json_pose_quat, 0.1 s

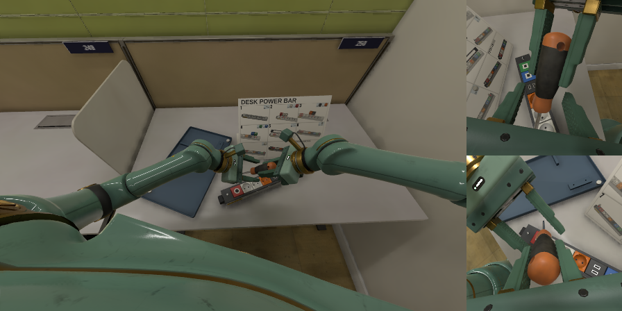R 397 -8 982, 10 64 -76, 98 -19 -3, 33. L 399 20 957, 33 -75 -57, -94 -19 -29, 55. Base. Head 16 54. Camera 116 20 1425, 56 16 -81, 27 -96 0
{"right": {"position": [0.397, -0.008, 0.982], "rotation": [0.229, -0.728, -0.593, -0.257], "gripper": 0.033}, "left": {"position": [0.399, 0.020, 0.957], "rotation": [0.178, 0.642, -0.611, 0.428], "gripper": 0.055}, "base": [0.000, 0.000, 0.000], "head": [0.275, 0.949]}

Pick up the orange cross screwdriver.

{"right": {"position": [0.396, -0.008, 0.982], "rotation": [0.229, -0.727, -0.594, -0.258], "gripper": 0.023}, "left": {"position": [0.393, 0.035, 0.968]}}
